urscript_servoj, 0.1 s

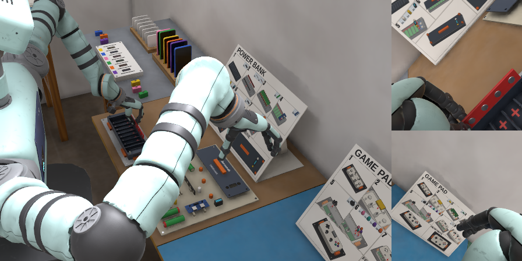R joints 112 80 -77 110 -120 95 -152, 478 -222 489, 0 0 -100, 100 0 0, 81, tips 13 -10 103, 18 89 104, 3 89 105. L joints 50 95 -106 111 -2 -32 131, 336 479 44, 0 0 -100, -98 -21 0, 0, tips 13 -35 104, 18 -44 105, 3 -45 105. Torso joints 314. Base. Camera 217 -818 1064, 20 75 -63, 97 -24 2
servoj([1.9467, 1.3917, -1.3359, 1.9220, -2.0902, 1.6583, -2.6453]) # right
rq_move(0) # right
set_thumb([0.013, -0.010, 0.103]) # right
set_index([0.018, 0.089, 0.104]) # right
set_middle([0.003, 0.089, 0.105]) # right
servoj([0.8801, 1.6546, -1.8424, 1.9343, -0.0373, -0.5501, 2.2799]) # left
rq_move(255) # left
set_thumb([0.013, -0.035, 0.104]) # left
set_index([0.018, -0.044, 0.105]) # left
set_middle([0.003, -0.045, 0.105]) # left
set_torso([0.314])
set_base([0.000, 0.000, 0.0000])

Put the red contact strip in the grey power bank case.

servoj([0.8508, 1.6544, -1.8206, 1.9405, -0.0779, -0.5768, 2.3271]) # left
set_thumb([0.017, -0.061, 0.090]) # left
set_index([0.017, -0.028, 0.096]) # left
set_middle([0.004, -0.037, 0.100]) # left
set_base([0.000, 0.000, -0.0001])
